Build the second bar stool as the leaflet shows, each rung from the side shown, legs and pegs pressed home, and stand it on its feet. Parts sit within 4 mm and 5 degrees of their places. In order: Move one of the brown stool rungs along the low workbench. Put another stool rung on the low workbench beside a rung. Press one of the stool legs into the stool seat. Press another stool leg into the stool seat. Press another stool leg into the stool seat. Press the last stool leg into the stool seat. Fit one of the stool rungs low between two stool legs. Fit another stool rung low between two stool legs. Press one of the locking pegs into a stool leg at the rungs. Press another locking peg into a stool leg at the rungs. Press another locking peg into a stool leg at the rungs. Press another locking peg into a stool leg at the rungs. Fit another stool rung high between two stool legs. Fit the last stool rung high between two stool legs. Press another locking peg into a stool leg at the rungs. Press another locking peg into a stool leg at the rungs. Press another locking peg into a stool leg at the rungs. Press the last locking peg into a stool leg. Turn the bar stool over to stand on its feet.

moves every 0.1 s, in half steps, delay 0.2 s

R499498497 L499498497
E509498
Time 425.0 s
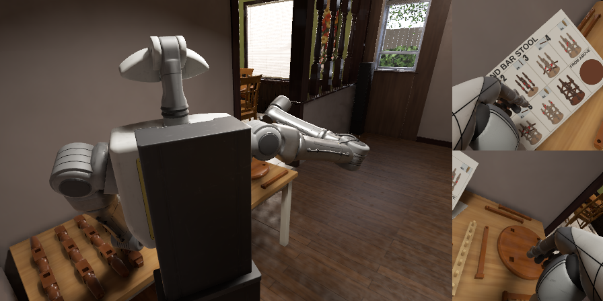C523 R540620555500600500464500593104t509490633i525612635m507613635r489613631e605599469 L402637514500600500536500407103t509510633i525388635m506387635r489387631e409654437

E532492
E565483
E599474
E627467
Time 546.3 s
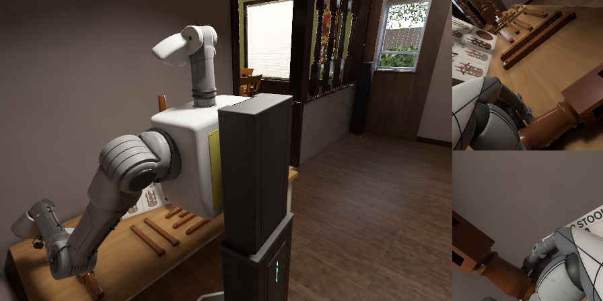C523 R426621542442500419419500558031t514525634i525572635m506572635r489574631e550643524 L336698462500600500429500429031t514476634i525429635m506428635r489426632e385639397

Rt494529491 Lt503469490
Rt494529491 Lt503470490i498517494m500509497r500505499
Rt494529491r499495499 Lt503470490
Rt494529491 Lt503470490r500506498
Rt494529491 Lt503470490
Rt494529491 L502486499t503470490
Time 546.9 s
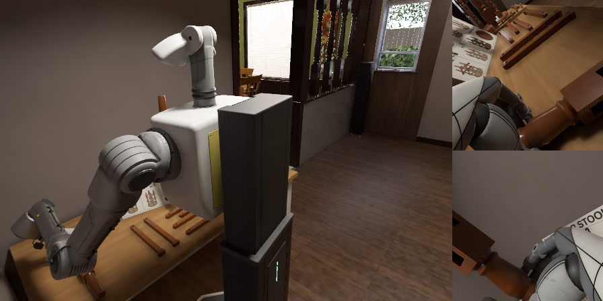C523 R426621542442500419419500558031t514525634i525572635m506572635r488574632e550643524 L336698462500600500429500429029t515474634i525429635m506428635r489426631e385639397

Rt494529491 L504472502t503470490r500505499
Rt493529491m500493498 L508452504t503470490
Rt493529491 L515438507502498499500t503470490
Rt493529491 L522428514503494493500t503470490
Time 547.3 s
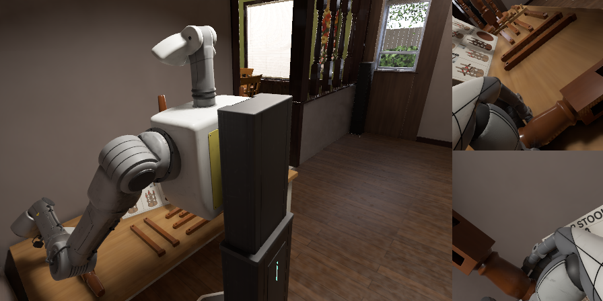C523 R426621542442500419419500558031t514525634i525572635m506572635r488574632e550643524 L337695462500600500429500429029t515474634i525429635m506429635r488426631e385639396

Rt493529490i499485495 L533426523502490486500t503470491e495498496
Rt493529490 L543430533502486479500t503470491e493496497
Rt493529490 L550436536502482474500t503470490e493494493
Rt493529491r501495499 L552440536503480473500t503470490e497498495
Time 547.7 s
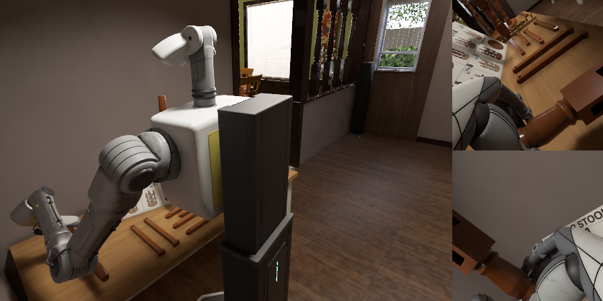C523 R426621542442500419419500558031t514525634i525572635m507572635r488574632e550643524 L342681466506600501433505426029t514474634i525429635m506429635r488426631e385640394

Rt493529491 L551442535503480473500t503470490e495498489
Rt493529491 L549446532503480473500t503470490e500500493
Rt493529491r500494498 L543450526503480473500t503470490e508506501
Rt493529491 L538454522505480472500t502470490e516510508
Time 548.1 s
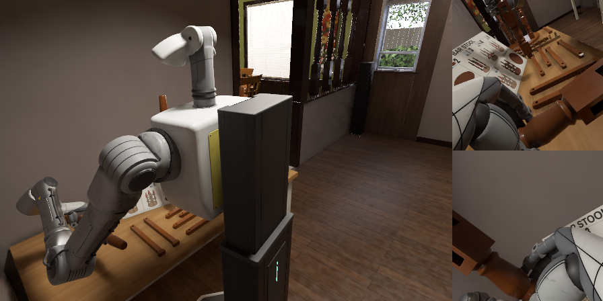C523 R426621542442500419419500558031t514525633i526571635m507572635r488574632e550643524 L353669474523597505446517417029t514474634i525429635m506429635r488426631e385640392

Rt492529491 L531458520505480472500t502470490
Rt492529491r500495499 L525460514503480473500t502470490
Rt492529491 L521464509503480473500t502470490
Rt492529491 L519466506503482473500t502470490
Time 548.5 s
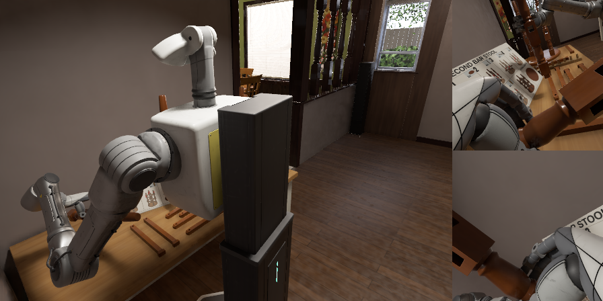C523 R426621542442500419419500558031t514525633i526571635m507572635r488573631e550643524 L362659480542590512465528411029t514474634i525430635m506429635r488426631e389642393

Rt492529491 L518468505503482473500t502470490i498516495
Rt492529491 L521466505503480473500t502470490
Rt492529491 L521466505502480474500t502470490
Rt492529491 L522466504503482476500t502470490
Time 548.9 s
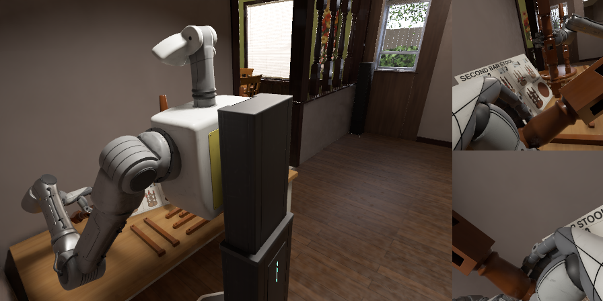C523 R426621542442500419419500558031t514525633i526571635m507572635r488574632e550643524 L366652481556580521484535408029t514474634i525430635m506429635r488426631e393645393

Rt492529491 L521466502504480475500t502470490
Rt492529491 L521468502503480473500t502470490
Rt492529491 L520468503502482474500t502470490
Rt492529491 L520470503502482474500t502470490e521512481
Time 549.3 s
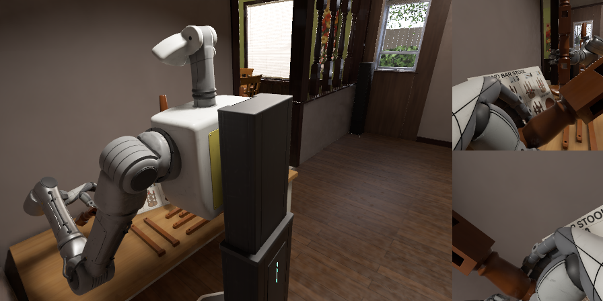C523 R426621542442500419419500558031t514525633i526571635m507572635r488574632e550643524 L371645483566569531504538407029t515474634i525430635m506429635r488426631e400649393

Rt492529491 L520474501504480475500t502470490e524514476
Rt492529491 L520476498504480475500t502470490r500506498e535516483
Rt492529491 L518476497503480473500t502470490e535514483
Rt492529491 L516476498503482473500t502470490e525510473
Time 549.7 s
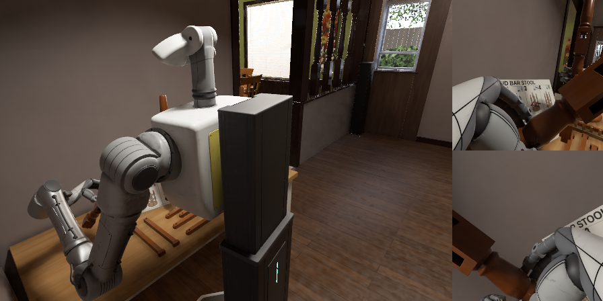C523 R426621542442500419419500558031t514525633i526571635m507572635r488574632e550643524 L375639484572555541523536410029t515474634i525430635m506429635r488426631e406652389

Rt492529491 L515476497502482474500t502470490r501505499e526510474
Rt492529491 L515476494502480474500t502470490e530512474
Rt492529491 L515476494504480475500t502470490e529510468
Rt491529491 L514480492504480475500t502470490e534510471
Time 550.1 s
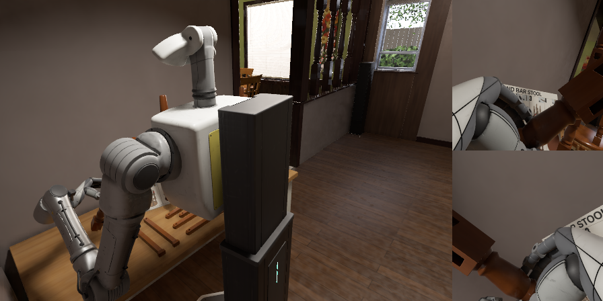C523 R426621542442500419419500558031t514525633i526571635m507572635r488574632e550643524 L378634484575541552542531415028t515474634i525430635m506429635r489426631e412654384

Rt491529491 L511482492503480473500t502470490e543512485
Rt491529491 L511482492503480473500t502470490e543510485
Rt491529491 L514482492503480476500t502470490e536506475
Rt491529491 L513482491503482476500t502470490e537506476
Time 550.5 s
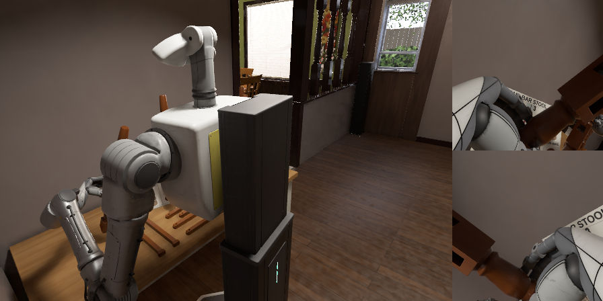C523 R426621542442500419419500558031t514525633i526571635m507572635r488574632e550643524 L380630484573526563559523423028t515474634i525430635m506429635r489426631e420657379

Rt491529491 L512482489504482475500t502470490e539506480
Rt491529491 L513482491503480473500t502470490e537506476
Rt491529491 L513484491502480474500t502470490e535504470
Rt491529491 L513484491503482476500t502470490r500506498e529500472
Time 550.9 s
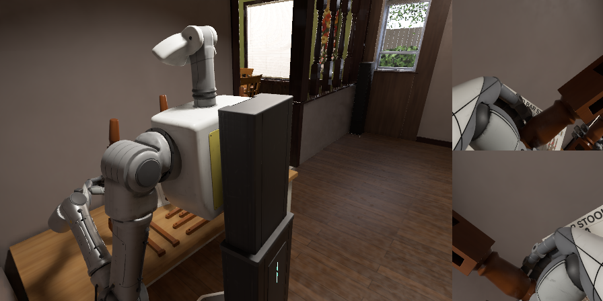C523 R426621542442500419419500558031t514525633i526571635m507572635r488574632e550643524 L382626483568514572571514431028t515474634i525430635m506429635r489426631e428658373

Rt491529491 L513486491503486480500t502470490e530500484
Rt491529491 L510488493502488486500t501470490e527502493
Rt491529491 L507490495502492489500t501470490e519502496
Rt491529491 L505494497t501470490r500505499e507500495
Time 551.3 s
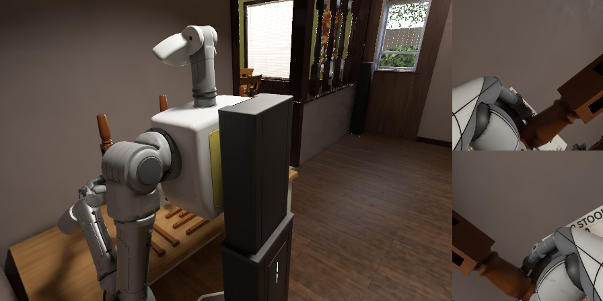C523 R426621542442500419419500558031t514525633i526571635m507572635r488574632e550643524 L384623482559502581581503441028t515474634i525430635m506429635r489427631e434658369

Rt491529491m500493497 L502496496500498497500t501470490e502500496
Rt491529491 Lt501470490
Rt491529491 Lt501470490
Rt491529491 Lt501470490
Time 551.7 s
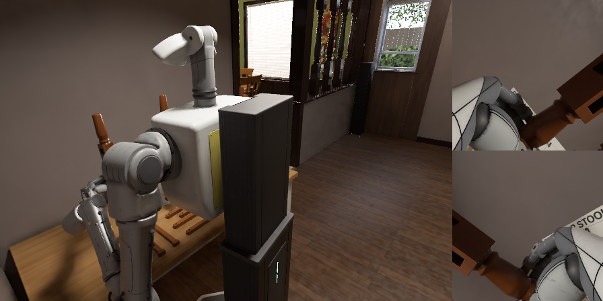C523 R426621542442500419419500558031t514525633i526571635m507572635r488574632e550643524 L384623481557500582582500443028t515474634i525430635m506429635r489426631e436658368

Rt491529491i498486496 Lt501470490
Rt491529491 Lt501470490r500506498
Rt490529491 Lt501470490 B498498499
Rt490529491 Lt501470490 B493491497
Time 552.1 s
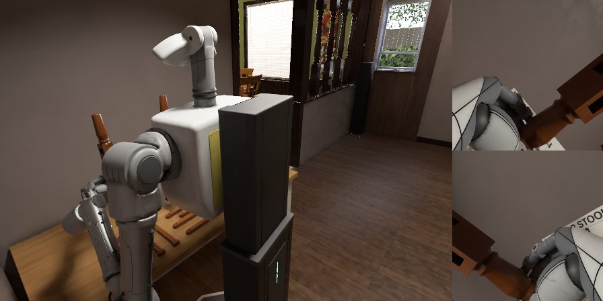C523 R426621542442500419419500558031t514525633i525571635m507572635r488574632e550643524 L385623481557500582582500443028t515474634i525430635m506429635r489426631e436658368

Rt490529491 Lt501470490r500505499 B487483495
Rt490529491r501494498 Lt501470490 B480474493
R508498501t490529491 L508496501t501470490 B474466490
Rt490529491 Lt501470490 B469459488
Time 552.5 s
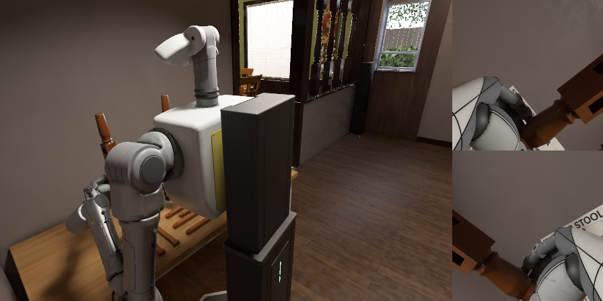C523 R432621544441500419419500559031t514525633i525571635m507572635r488574632e559643525 L390623484558500581581500442028t515474634i525430635m506429635r489426631e443658371

Rt490529491r500495499 Lt501470490 B464454487
Rt490529491m500493498 Lt501470490r500506498 B460450486
Rt490529491 Lt501470490 B458447484
Rt490529491 Lt501470490 B457445483
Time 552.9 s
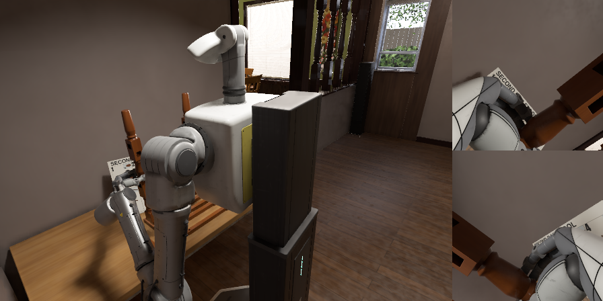C523 R458621553438500421421500562031t514525633i525571635m507572635r489574631e585643529 L414623494561500579579500439028t515474634i525430635m506429635r489426631e463658380

Rt490529491 Lt501470490r500505499 B456444484
Rt490529491 Lt501470490 B457445484
Rt490529491r500494498 Lt501470490 B459448485
Rt490529491 Lt501470490 B462451486
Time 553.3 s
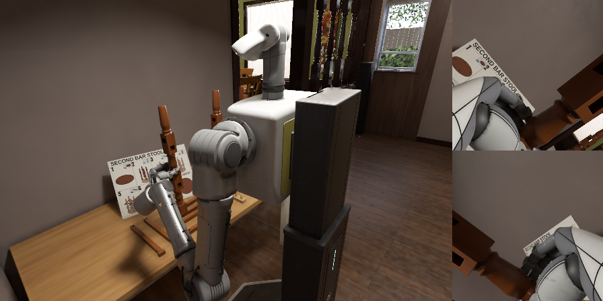C523 R492621562435500424424500565031t514525633i525571635m507572635r489574632e618643533 L445623506565500576576500435028t515474634i525430635m506429635r489426631e489658390

Rt490529491 Lt501470490r500506498 B466456487
Rt490529491r500495499 Lt501470490 B471462488
Rt490529491 Lt501470490 B476469491
Rt490529491 Lt501470490r500505499 B482476493
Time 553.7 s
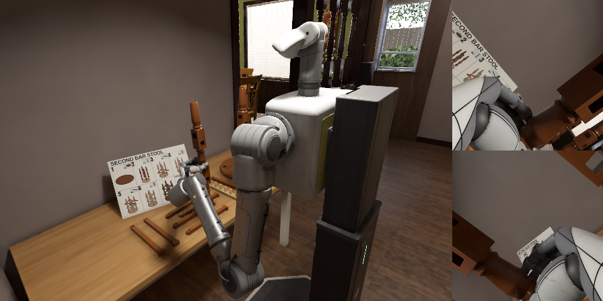C523 R522621569432500427427500568031t514525633i525571635m507572635r488573631e644643535 L473623515568500574574500432028t515474634i525430635m506429635r488426631e510658396

Rt490529491 Lt500470490 B489485496
Rt490529491 Lt500470490 B495493498
Rt490529491 Lt500470490 B499494501
Rt490529491 Lt500470490 B502487503
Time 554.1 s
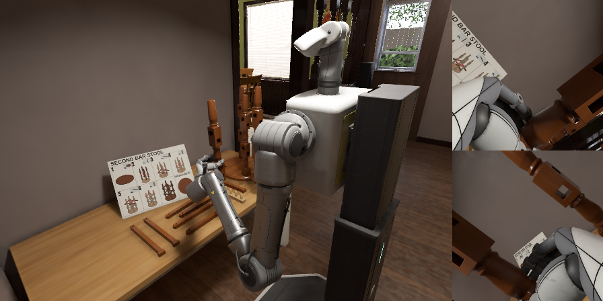C523 R535621572430500428428500570031t514525633i525571635m507572635r488574631e654643536 L485622519569500573573500431028t515474634i525430635m506429635r488426631e518658399

Rt490529491 Lt500470490 B503476505
Rt490529491 Lt500470490 B504466506
Rt490529491 Lt500470490 B505457508
Rt490529491 Lt500470490 B506449509
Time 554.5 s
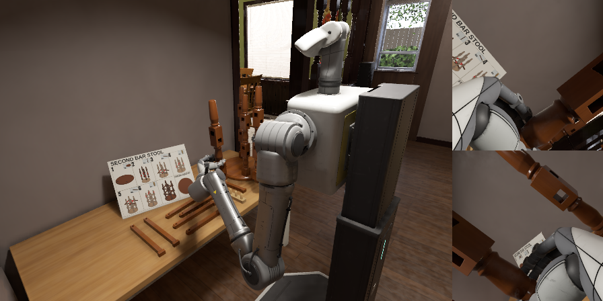C523 R537621576431500427427500569031t514525633i525571635m507572635r488574631e659643544 L487623522568500573573500432028t515474634i525430635m506429635r488426631e524658405

Rt490529491 Lt500470490 B507442511
Rt490529491 Lt500470490r500506498 B507436512
Rt490529491 Lt500470490 B508432512
Rt490529491 Lt500470490 B508430512
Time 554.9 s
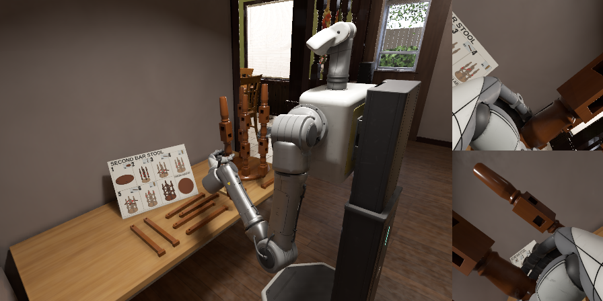C523 R549621596434500425425500566031t514525633i525571635m507572635r488574631e670643565 L501623540566500575575500434028t515474634i525430635m506429635r488426631e540658422

Rt490529491 Lt500470490 B509429513
Rt490529491 Lt500470490r500505499 B508430513
Rt490529491 Lt500470490 B508432513
Rt490529491 Lt500470490 B507436512
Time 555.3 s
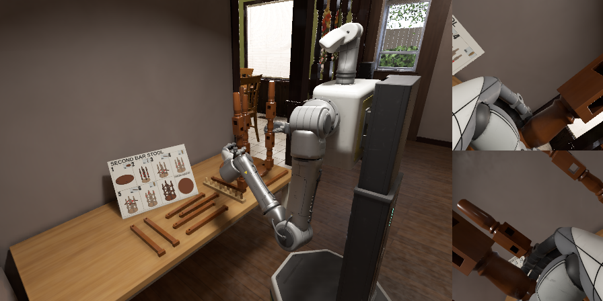C523 R561621618436500423423500564031t514525633i525571635m507572635r488574631e683643591 L515623561563500578578500437028t515474634i525430635m506429635r488427631e558658444

Rt490529491 Lt500470490 B507441511
Rt490529491 Lt500470490 B506447509
Rt490529491 Lt499470490 B505455508
Rt490529491 Lt499470490 B504464507
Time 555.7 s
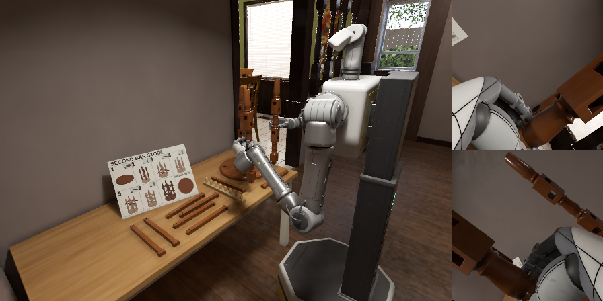C523 R570621636439500421421500561031t514525633i525571635m507572635r488574631e693643614 L526623577561500580580500439028t515474634i525430635m506429635r488426631e573658463

Rt490529491 Lt499470490 B503474505
Rt490529491 Lt499470490i499515495 B502484503
Rt490529491 Lt499470490
Rt490529491 Lt499470490r501506498
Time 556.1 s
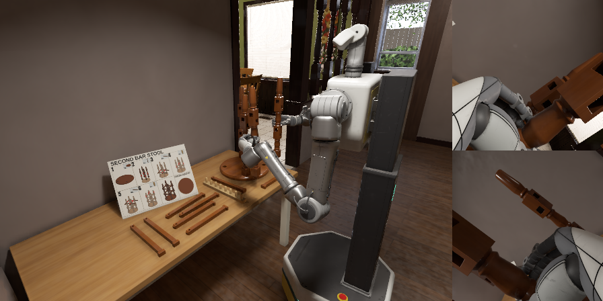C523 R575621646440500420420500560031t514525633i525571635m507572635r488574631e698643625 L532623587559500581581500441028t515474634i525430635m506429635r488426631e580658472

Rt490529491 Lt499470490
Rt490529491 Lt499470490
Rt490529491 Lt499470491
Rt490529491 Lt499470491r500505498
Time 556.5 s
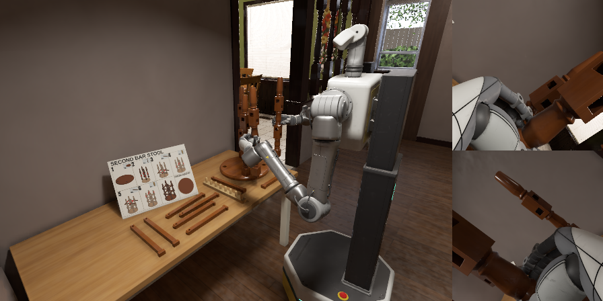C523 R574621646440500420420500560031t514525633i525571635m507572635r488574631e698643626 L531623587559500581581500441028t515474634i525430635m506429635r489426631e580658473

Rt490528491 Lt499470491
Rt490528491 Lt499470490
Rt490529491 Lt499470491r500504499
Rt490528491 Lt499470491m499507498
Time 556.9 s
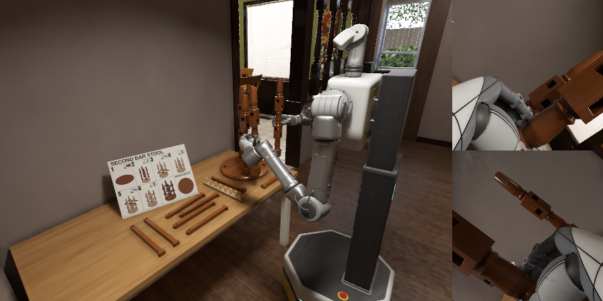C523 R575621647440500420420500560031t514525633i525571635m507572635r488574631e698643626 L532623587559500581581500441028t514474634i525430635m506429635r489426631e580658473

Rt490528491 Lt499470491
R499498498500502500500t490528491 L491496502t499470491
R496498498t490528491 L478496507500502500500t499470490
R492500499500506500500t490528491 L456498515498504501500t499470490
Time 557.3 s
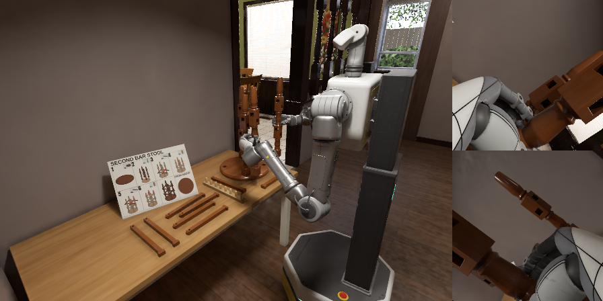C523 R575621647440500420420500560031t514525633i525571635m507572635r488574631e698643625 L531623587559500581581500441028t515474634i525430635m506429635r489426631e579658473

R487502502502508499500t490528491 L438500524498504501500t499470490
R484506502502510499500t490528491 L423498530498504501500t499470490
R481508501500510500500t490528491 L413494534498506501500t499470490m500508497
R480508503500512500500t490528491 L412496540498506501500t499470490e409476545
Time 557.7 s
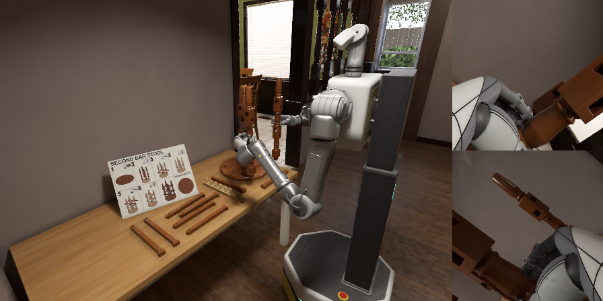C523 R572622647437501423423500563031t514525633i525571635m507572635r488574631e697644625 L521623591561501579579500439028t515474634i525430635m506429635r489426631e565656477

R480506503502512499500t490528491 L416498542500504503500t499471490e421474551
R482504503502512499500t490528491 L425500550500504503500t499471490e428472558
R482504503500512500500t490528491 L431498558497504502500t499471490
R482506503500512500500t490528491 L433502564t499471490
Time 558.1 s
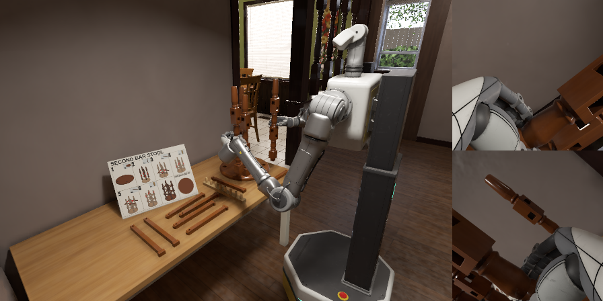C523 R568624649431501428428500569031t514525633i525571635m507572635r488574631e694646622 L504623600565501576576501435028t515474634i525430635m506429635r489426631e548650487

R482506503500512500500t490528491 L431504565498502501500t499471491
R481506501502512499500t490528491 L434504566498504501500t499471491
R480508500502512499500t490528491 L438502568t499471491
R480508500501512502500t490528491r501494498 L453504577497502502500t499471491
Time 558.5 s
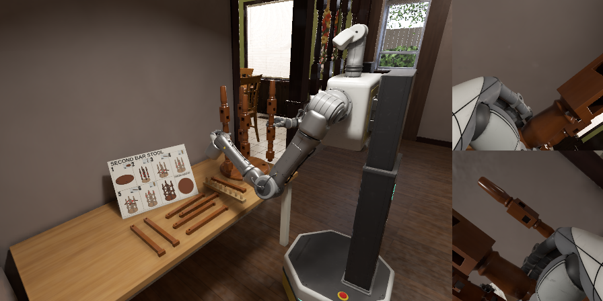C523 R563626650425501434434500575031t514525633i525571635m507572635r488574631e690650618 L489624614568502573573501432028t515474634i525430635m506429635r489426631e534642501

R481506501501512502500t490528491 L471508586t499471491
R481504501500512500500t490528491 L496510590498500501500t499471491
R481504501500512500500t490528491r500495499 L517512587t499471491
R483502500500510500500t490528491m499493497 L530510577t498471491e495476551
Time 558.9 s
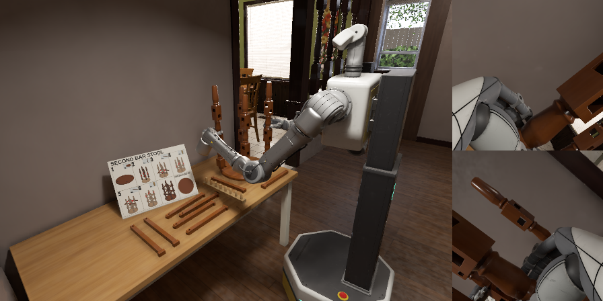C523 R559628651420502441441500580031t514525633i525571635m507572635r489573631e685653612 L480626631570503571572500430028t515474634i525430635m506429635r489426631e527633518

R484502499502510499500t490528491 L532512563t498471491e496480538
R489502498502508499500t490528491 L523512545t498471491e501486532
R492502499t490528491 L518508531t498471491
R494498499500502500500t490528491 L513502518t498471491
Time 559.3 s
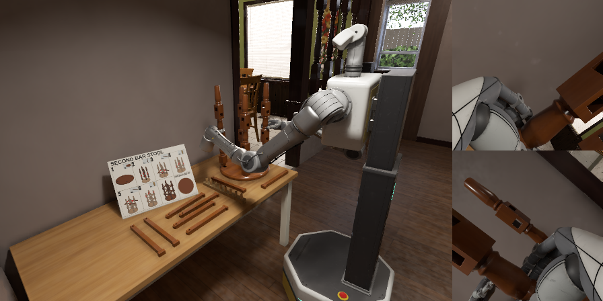C523 R555630652415503447447500585031t514525633i525571635m507572635r489574631e679656606 L485629646570503571572500430028t515474634i525430635m506429635r489426631e527629527

R499498498500502500500t490528491 L508500504498500501500t498471491
Rt490528491 L503498498t498471491
Rt490528491 Lt498471491
Rt490528491 Lt498471491
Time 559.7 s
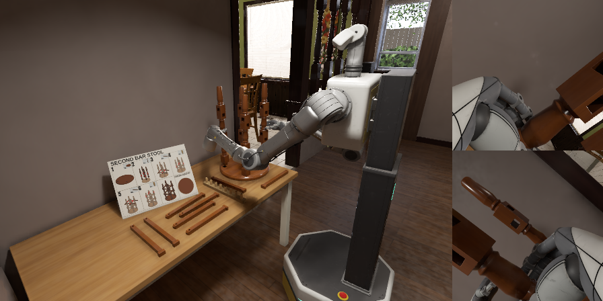C523 R554630652415503448448500585031t514525633i525571635m507572635r489574631e678657605 L487630649570504572572500430028t515474634i525430635m506429635r489426631e528629528

R502496499t490528491 Lt498471491
Rt490528491 Lt498471491
R503494500t490528491 Lt498471491
Rt490528491 Lt498471491
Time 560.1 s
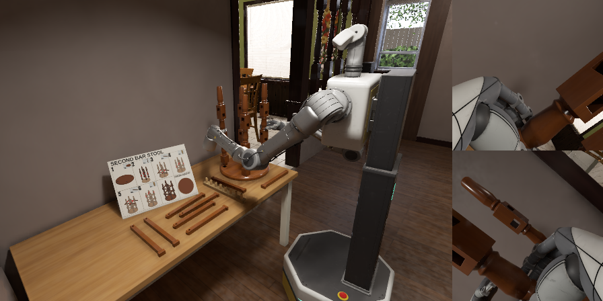C523 R554630652415503448448500586031t514525633i525571635m507572635r489574631e678657605 L487630649570504572572500430028t515474634i525430635m506429635r489426631e528629528

Rt490528491 Lt498471491
Rt490528491 Lt498471491
Rt490528491 Lt498471490
Rt490528491 Lt498471490
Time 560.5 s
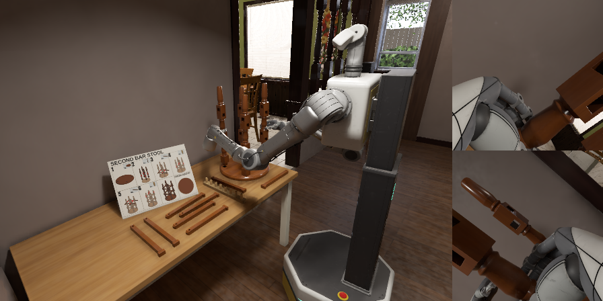C523 R554630653415503448448500586031t514525633i525571635m507572635r489574631e678656605 L487630649570504572572500430028t515474634i525430635m506429635r489426631e528629528

Rt490528491 L504500499500498503500t498471491
Rt490528491 L506504501496498505500t498471491
Rt490528491r500494498 L506506501498498504500t498471491
Rt490528491 L503504498t498471490
Rt490528491 L502502496t498471491
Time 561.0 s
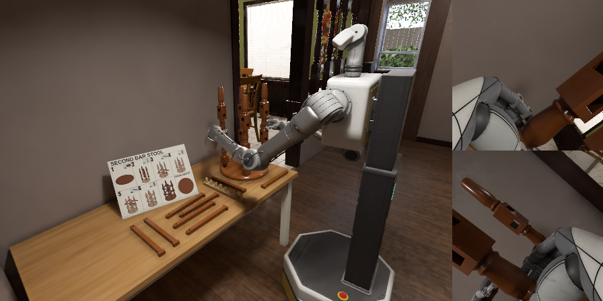C523 R554630653415503448448500586031t514525633i525571635m507572635r489573631e678656605 L488632650569507572573501431028t515474634i525430635m506429635r489426631e528629528

Rt490528491r500495499 L500498497t498471491
Rt490528491 L503500498t498471491
Rt490528491 L503504498t498471491
Rt490528491 L503506498t498471491
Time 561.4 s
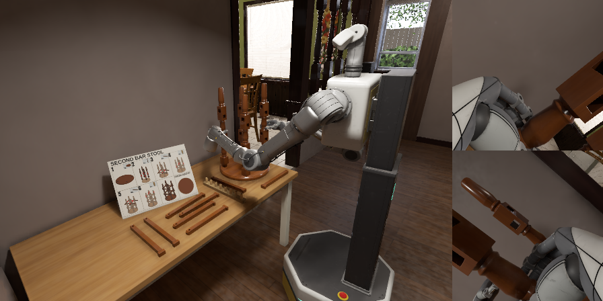C523 R554630653415503448448500586031t514525633i525571635m507572635r489573631e678656605 L488632650569507572573501431028t515474634i525430635m506429635r489426631e529630528

Rt490528491 L503504498t498471491
Rt490528491 L503504498t498471491
Rt490528491 L502504496t498471491
Rt490528491 L500504497t498471491r499505499
